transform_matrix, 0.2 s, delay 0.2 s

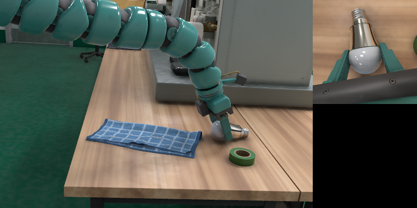R 790 -536 26, 38 -19 -91, -50 -86 -3, 55. Camera -45 -985 421, 73 60 -34, 65 -75 7
matrix: 0.777 -0.504 0.377 0.790 -0.468 -0.863 -0.188 -0.536 0.420 -0.030 -0.907 0.026; gripper: 0.055

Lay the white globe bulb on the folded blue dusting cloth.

matrix: 0.773 -0.508 0.380 0.777 -0.471 -0.861 -0.195 -0.524 0.426 -0.028 -0.904 0.053; gripper: 0.050
